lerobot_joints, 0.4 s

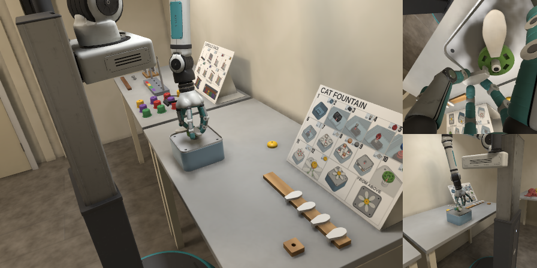R joints -21 58 133 76 -12 -41, 308 39 147, -6 -24 -97, 97 -24 0, 29, tips 0 -12 148, 112 -36 130, 16 24 151, -14 22 149, -86 -28 147. Torso joints 973. Base. Camera -122 -983 686, 36 82 -45, 87 -46 -14
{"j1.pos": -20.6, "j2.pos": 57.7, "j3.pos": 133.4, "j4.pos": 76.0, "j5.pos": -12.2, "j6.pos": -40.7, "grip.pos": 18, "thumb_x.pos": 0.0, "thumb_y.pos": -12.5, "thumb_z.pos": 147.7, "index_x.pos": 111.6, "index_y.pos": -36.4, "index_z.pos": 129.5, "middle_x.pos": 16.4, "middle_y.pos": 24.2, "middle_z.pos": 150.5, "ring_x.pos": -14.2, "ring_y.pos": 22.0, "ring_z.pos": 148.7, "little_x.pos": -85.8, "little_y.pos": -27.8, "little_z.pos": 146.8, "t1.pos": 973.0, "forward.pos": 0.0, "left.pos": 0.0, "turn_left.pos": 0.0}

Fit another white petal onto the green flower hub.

{"j1.pos": -20.2, "j2.pos": 58.2, "j3.pos": 132.9, "j4.pos": 75.8, "j5.pos": -12.3, "j6.pos": -40.9, "grip.pos": 9, "thumb_x.pos": 0.0, "thumb_y.pos": -4.8, "thumb_z.pos": 143.8, "index_x.pos": 111.5, "index_y.pos": -36.5, "index_z.pos": 129.6, "middle_x.pos": 12.2, "middle_y.pos": 16.6, "middle_z.pos": 147.8, "ring_x.pos": -11.3, "ring_y.pos": 17.3, "ring_z.pos": 146.6, "little_x.pos": -85.7, "little_y.pos": -27.7, "little_z.pos": 146.9, "t1.pos": 973.0, "forward.pos": 0.0, "left.pos": 0.1, "turn_left.pos": 0.0}
